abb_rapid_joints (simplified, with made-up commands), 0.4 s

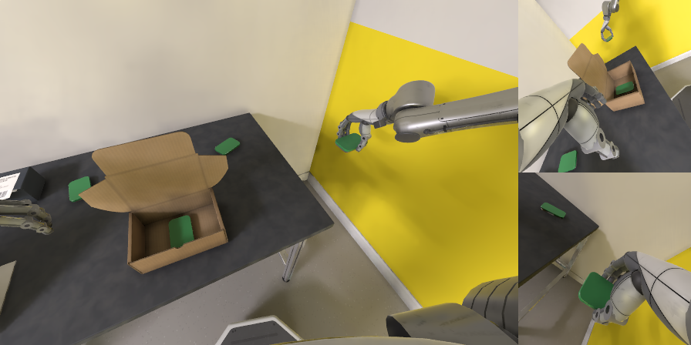R joints 95 86 -124 112 60 -19 49, 638 -414 990, 0 0 -100, 95 31 0, 61, tips 12 12 134, 25 89 135, 7 89 136, -11 90 132. L joints 65 126 -100 122 -27 39 90, 364 435 1063, 4 -7 -100, -57 82 -9, 87, tips 10 0 134, 25 -103 135, 6 -103 136, -11 -104 132. Torso joints 757. Base. Camera 132 -13 1454, 66 -10 -75, -15 -99 0
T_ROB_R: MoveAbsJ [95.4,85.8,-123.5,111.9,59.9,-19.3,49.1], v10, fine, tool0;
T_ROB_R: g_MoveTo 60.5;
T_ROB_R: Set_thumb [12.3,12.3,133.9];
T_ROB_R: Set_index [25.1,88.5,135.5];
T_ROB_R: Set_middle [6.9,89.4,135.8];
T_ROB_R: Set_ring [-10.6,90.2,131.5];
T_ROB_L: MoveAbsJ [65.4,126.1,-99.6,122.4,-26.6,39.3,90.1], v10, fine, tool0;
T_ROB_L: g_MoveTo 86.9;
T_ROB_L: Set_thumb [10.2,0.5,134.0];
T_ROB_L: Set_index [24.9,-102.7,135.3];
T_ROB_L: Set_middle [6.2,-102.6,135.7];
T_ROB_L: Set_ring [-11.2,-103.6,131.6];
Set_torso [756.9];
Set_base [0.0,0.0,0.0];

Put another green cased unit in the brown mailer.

T_ROB_R: MoveAbsJ [93.9,84.2,-120.6,123.8,50.3,-20.4,49.9], v300, fine, tool0;
T_ROB_R: g_MoveTo 45.9;
T_ROB_R: Set_thumb [13.3,43.3,128.7];
T_ROB_R: Set_index [23.7,70.2,133.2];
T_ROB_R: Set_middle [6.8,82.5,135.1];
T_ROB_R: Set_ring [-10.2,85.0,131.0];
T_ROB_L: MoveAbsJ [65.3,126.0,-99.7,122.3,-26.6,39.2,90.1], v10, fine, tool0;
T_ROB_L: Set_thumb [10.4,0.4,134.0];
T_ROB_L: Set_middle [6.2,-102.0,135.6];
T_ROB_L: Set_ring [-11.2,-103.7,131.7];
Set_base [0.0,-0.1,0.0];
